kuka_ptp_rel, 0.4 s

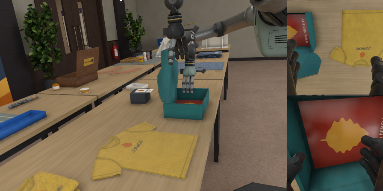R joints 71 47 -85 109 -76 -10 58, 466 -171 96, 0 19 -98, -1 98 19, 100, tips 0 -65 142, 23 53 147, 0 53 147, -23 53 147. L joints 134 36 -118 122 -72 30 77, 444 170 343, 0 1 -100, 8 100 1, 126, tips 0 76 145, 23 -74 147, 0 -74 147, -23 -74 147. Torso joints 775. Base. Camera 195 1087 480, 40 -87 -30, -92 -39 -9

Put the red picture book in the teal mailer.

R: PTP_REL {A1 4.79, A2 -1.32, A3 -5.03, A4 0.38, A5 -0.17, A6 0.80, A7 2.73}
R: GRIP(94.7)
R: SET_thumb({thumb_x 0.0, thumb_y 6.8, thumb_z 1.7})
L: PTP_REL {A1 0.00, A2 0.08, A3 -0.02, A4 0.06, A5 0.01, A6 -0.04, A7 -0.01}
